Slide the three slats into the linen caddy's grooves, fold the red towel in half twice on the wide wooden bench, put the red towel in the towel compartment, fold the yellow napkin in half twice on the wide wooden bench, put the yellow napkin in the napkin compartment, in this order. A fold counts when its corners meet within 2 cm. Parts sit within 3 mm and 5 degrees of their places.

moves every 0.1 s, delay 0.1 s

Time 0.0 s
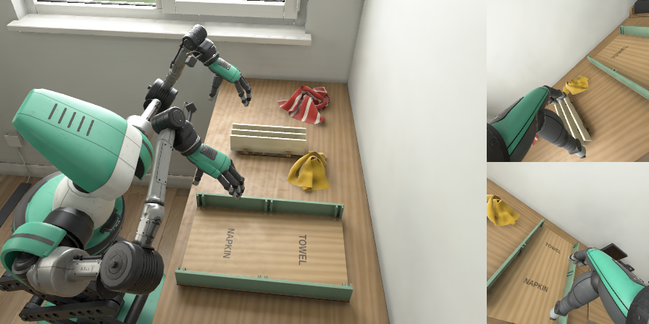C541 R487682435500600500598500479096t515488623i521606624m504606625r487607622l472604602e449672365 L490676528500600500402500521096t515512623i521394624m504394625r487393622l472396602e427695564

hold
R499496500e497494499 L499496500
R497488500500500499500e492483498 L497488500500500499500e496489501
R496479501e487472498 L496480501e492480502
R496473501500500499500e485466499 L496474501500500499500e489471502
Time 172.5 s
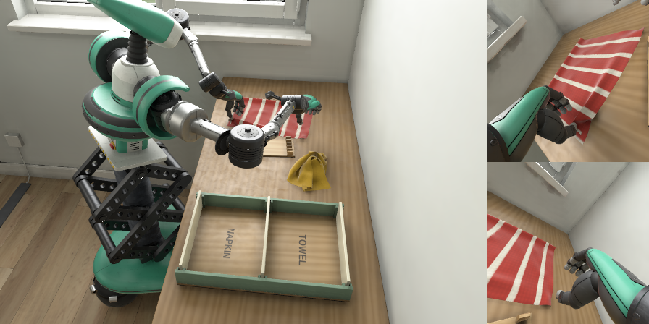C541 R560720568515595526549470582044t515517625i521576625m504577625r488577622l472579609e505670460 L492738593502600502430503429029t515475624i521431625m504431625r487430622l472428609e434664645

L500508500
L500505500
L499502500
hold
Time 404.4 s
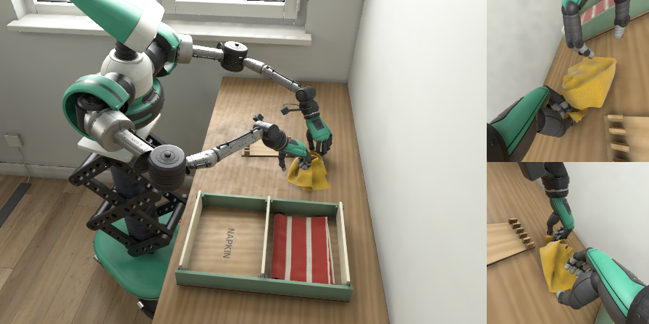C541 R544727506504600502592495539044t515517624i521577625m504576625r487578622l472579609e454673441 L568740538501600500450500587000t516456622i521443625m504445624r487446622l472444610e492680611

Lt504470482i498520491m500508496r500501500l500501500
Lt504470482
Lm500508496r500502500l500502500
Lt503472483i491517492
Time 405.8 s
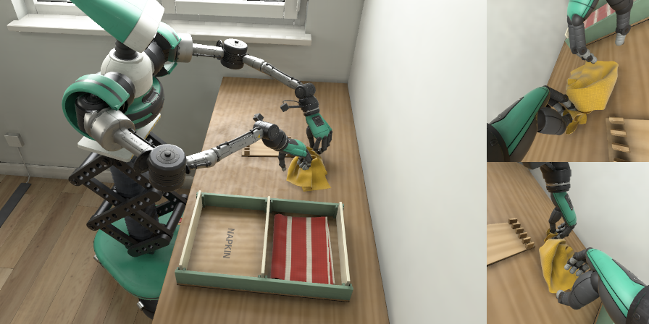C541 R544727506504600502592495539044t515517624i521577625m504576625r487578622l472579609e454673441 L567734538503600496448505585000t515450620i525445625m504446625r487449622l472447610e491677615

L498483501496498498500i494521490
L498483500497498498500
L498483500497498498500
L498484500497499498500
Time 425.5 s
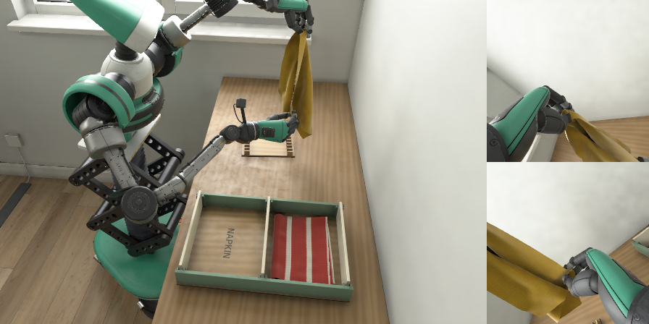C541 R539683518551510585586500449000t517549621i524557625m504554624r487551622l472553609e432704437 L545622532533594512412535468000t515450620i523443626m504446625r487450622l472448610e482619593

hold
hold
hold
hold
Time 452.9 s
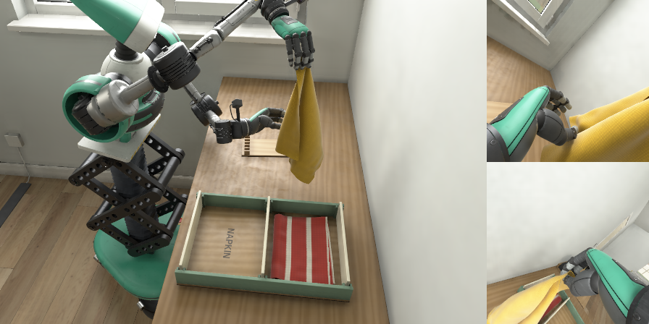C541 R543630502522591466548459422000t517550620i524557626m504554624r487551622l472553609e460624484 L540691518598514483483500401037t515479624i521427625m504426625r487426621l472424609e466718575

hold
L500499500
hold
hold
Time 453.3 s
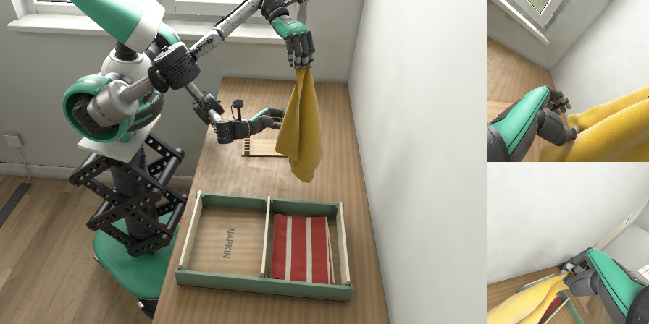C541 R543630502522591466548459422000t517550620i524557626m504554624r487551622l472553609e460624484 L540691518598514483483500401038t515479624i521427625m504427625r487426622l472424609e468717575

hold
hold
hold
hold
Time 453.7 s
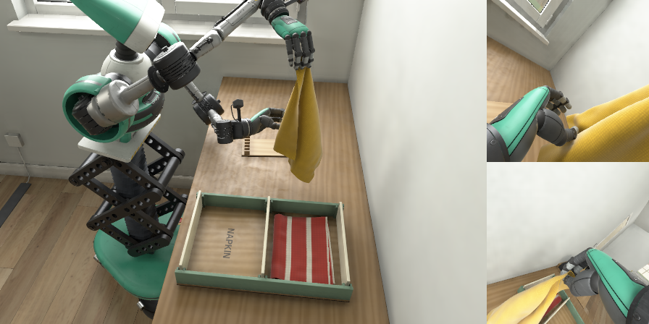C541 R543630502522591466548459422000t517550620i524557626m504554624r487551622l472553609e460624484 L540691518598514483483500401038t515479624i521426625m504427625r487426622l472424609e468717575

hold
hold
hold
hold
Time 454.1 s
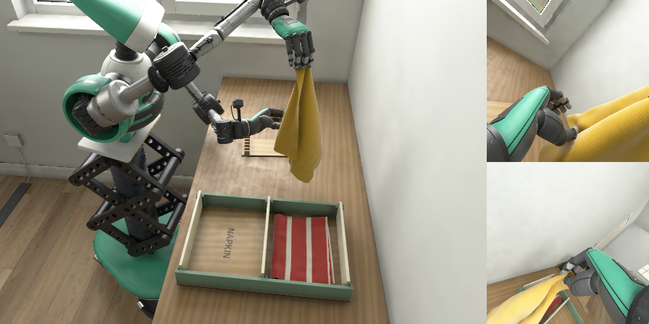C541 R543630502522591466548459422000t517550620i524557626m504554624r487551622l472553609e460624484 L540691518598514483483500401038t515479624i521426625m504427625r487426622l472424609e468717575

hold
hold
L500501500t500502500i500499500m500499500r500499500l500499500
L501502500t500503500i500497500m500497500r500497500l500497500
L502502499t500504500i500496500m500496500r500496500l500496500
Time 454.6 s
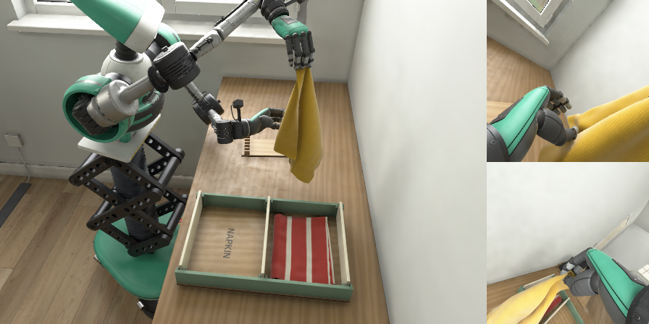C541 R543630502522591466548459422000t517550620i524557626m504554624r487551622l472553609e460624484 L540692518598514483483500401040t515481624i521425625m504426625r487425622l472423609e468717575

L503503499i500498500l500498500
L504502499t500503500i500498500m500498500r500497500l500498500
L505502499
L505500499m500499500
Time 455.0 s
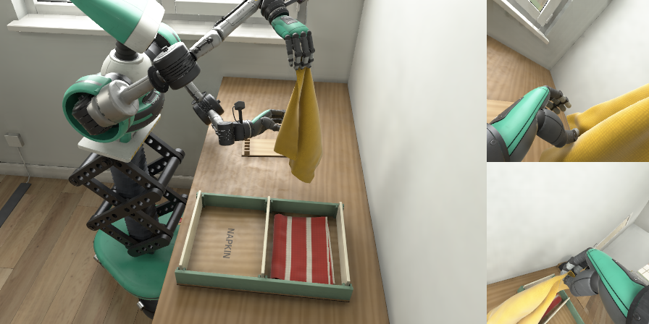C541 R543630502522591466548459422000t517550620i524557626m504554624r487551622l472553609e460624484 L542693518598514483483500401046t515484624i521423625m504422625r487422622l472420609e468717575

L506499499
L506499499e505495500
L506499499
L506499499e506495501
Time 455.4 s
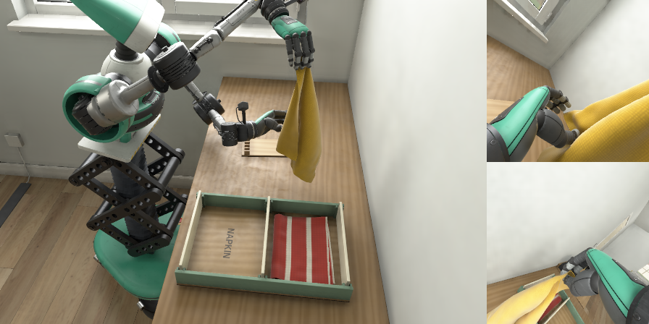C541 R543630502522591466548459422000t517550620i524557626m504554624r487551622l472553609e460624484 L545693517598514483483500401048t515485624i521422625m504422625r487421622l472419609e469715574

L506501499
L504500499
L502500500
hold
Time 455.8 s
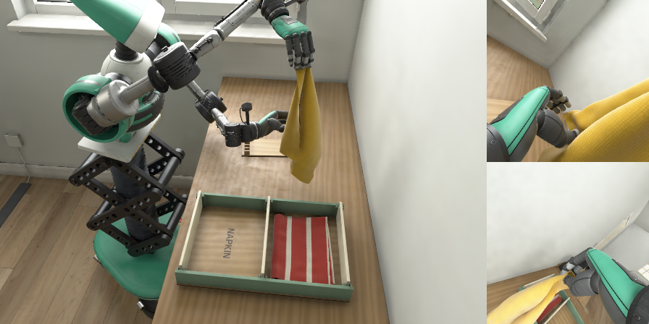C541 R543630502522591466548459422000t517550620i524557626m504554624r487551622l472553609e460624484 L547693517598514483483500401048t515485624i521422625m504422625r487421622l472419609e471714574

hold
L500499500
hold
hold
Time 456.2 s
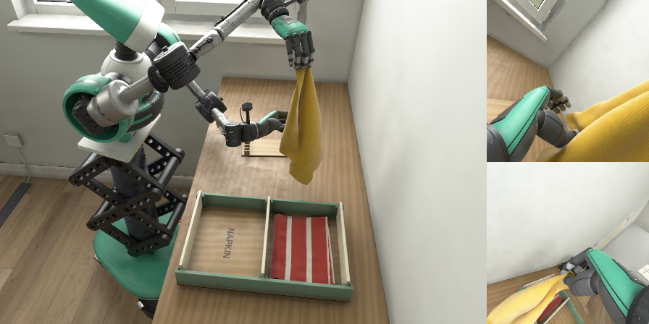C541 R543630502522591466548459422000t517550620i524557626m504554624r487551622l472553609e460624484 L547693517598514483483500401048t515485624i521422625m504422625r487421622l472419609e471714574

hold
hold
hold
hold
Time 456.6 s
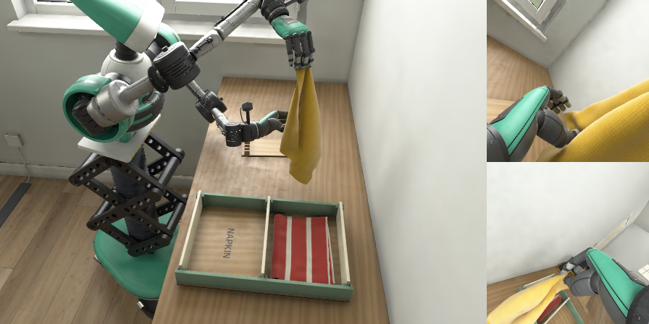C541 R543630502522591466548459422000t517550620i524557626m504554624r487551622l472553609e460624484 L547693517598514483483500401048t515485624i521422625m504422625r487421622l472419609e471714574

hold
hold
hold
hold
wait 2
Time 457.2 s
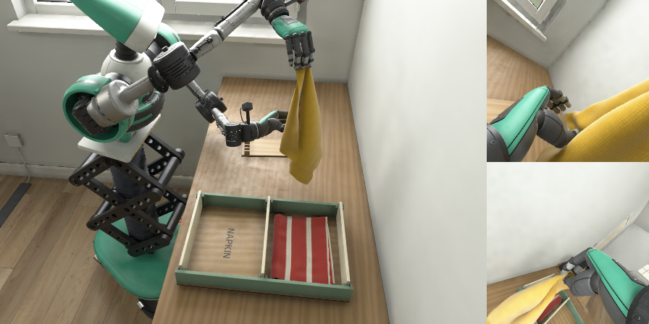C541 R543630502522591466548459422000t517550620i524557626m504554624r487551622l472553609e460624484 L547693517598514483483500401048t515485624i521422625m504422625r487421622l472419609e471714574

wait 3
L500501500
L500503500
L500506501
L500508501
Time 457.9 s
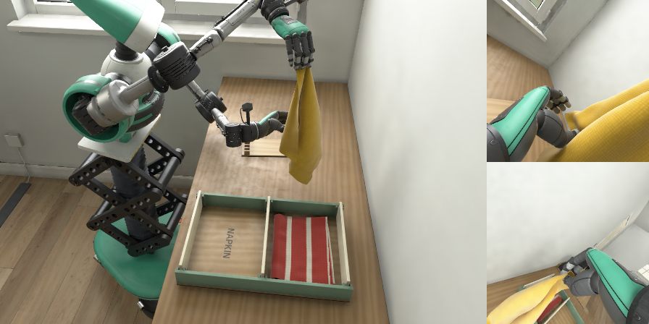C541 R543630502522591466548459422000t517550620i524557626m504554624r487551622l472553609e460624484 L547694517598514483483500401048t515485624i521422625m504422625r487421622l472419609e470715574

L500508501
L500509501
L500510500
L500509500
